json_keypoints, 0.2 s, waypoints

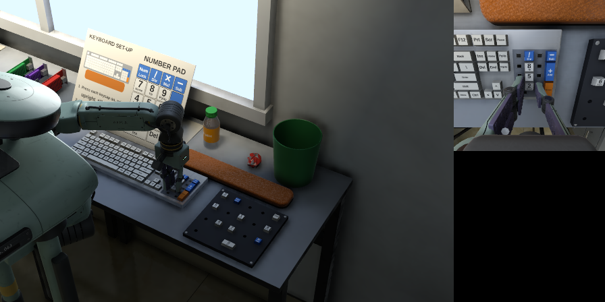R 623 50 843, 0 0 -100, 17 -98 0, 21. Base. Camera -333 -977 2169, 57 50 -65, 66 -75 1
{"arm": {"points": [623.5, 50.3, 963.0, 619.8, 70.7, 843.0, 627.0, 30.0, 842.9]}, "base": [0.0, 0.0, 0.000]}

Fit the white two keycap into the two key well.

{"arm": {"points": [623.4, 50.2, 962.9, 619.2, 73.7, 843.0, 627.5, 26.9, 842.9]}}
